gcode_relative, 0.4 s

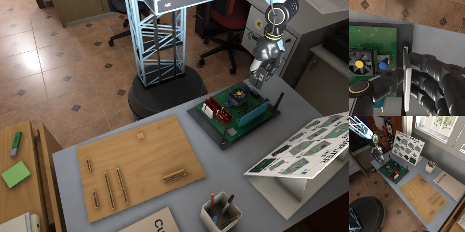R 636 144 865, 0 1 -100, -13 99 1, 1, tips 0 -14 175, 30 9 178, 0 10 178, -30 10 178. Camera 1147 -508 1552, -55 27 -79, 45 89 -1

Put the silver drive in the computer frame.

G91 G1 X0.9 Y1.4 Z-12.0 A0.2 B0.0 C0.0 S0.4
